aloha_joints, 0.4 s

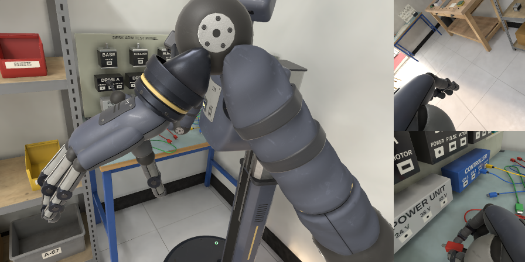R joints 9 18 16 99 -38 -105 126, 419 -577 93, 37 -51 -77, -81 -59 0, 2, tips 16 35 124, 16 58 126, 7 46 61, -10 43 55, -22 42 50. L joints 4 83 44 112 88 -102 17, 389 470 442, 0 0 -100, -100 0 0, 96, tips 15 12 123, 21 -106 124, 4 -106 125, -13 -107 122, -28 -104 102. Torso joints 755. Base. Camera 360 731 666, -24 -86 -46, -97 22 9
[0.062, 1.442, 0.770, 1.950, 1.538, -1.780, 0.294, 1.00, 0.015, 0.012, 0.123, 0.021, -0.106, 0.124, 0.004, -0.106, 0.125, -0.013, -0.107, 0.122, -0.028, -0.104, 0.102, 0.165, 0.322, 0.282, 1.733, -0.666, -1.826, 2.194, 0.02, 0.016, 0.035, 0.124, 0.016, 0.058, 0.126, 0.007, 0.046, 0.061, -0.010, 0.043, 0.055, -0.022, 0.042, 0.050, 0.755, 0.000, 0.000, 0.000]

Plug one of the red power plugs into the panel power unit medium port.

[0.063, 1.443, 0.771, 1.951, 1.539, -1.780, 0.296, 1.00, 0.015, 0.012, 0.123, 0.021, -0.106, 0.124, 0.004, -0.106, 0.125, -0.013, -0.107, 0.122, -0.028, -0.104, 0.102, 0.351, 0.277, 0.465, 1.446, -0.839, -1.764, 2.244, 0.00, 0.018, 0.056, 0.116, 0.020, 0.036, 0.117, 0.007, 0.045, 0.062, -0.010, 0.043, 0.056, -0.022, 0.042, 0.050, 0.755, 0.000, 0.000, 0.000]
